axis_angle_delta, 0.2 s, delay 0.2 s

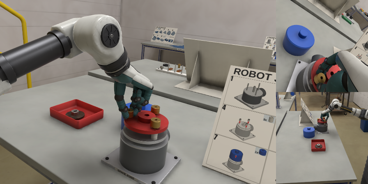R 494 -587 147, 0 0 -100, 98 -20 0, 13, tips 10 33 123, 24 61 125, 11 63 125, -10 43 56, -22 42 51. Base. Camera 80 -902 387, 77 54 -33, 60 -80 8

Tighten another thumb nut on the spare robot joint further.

position: -0.1 0.2 0.2; rotation: 0.00 -0.01 -1.00 10.5; gripper: 0.0; thumb: 1.0 3.7 -1.8; index: -0.4 -2.3 -0.8; middle: -0.6 -2.3 -1.0; ring: 0.0 0.0 0.0; little: 0.0 0.0 0.0
base: 0.0 0.0 -0.1
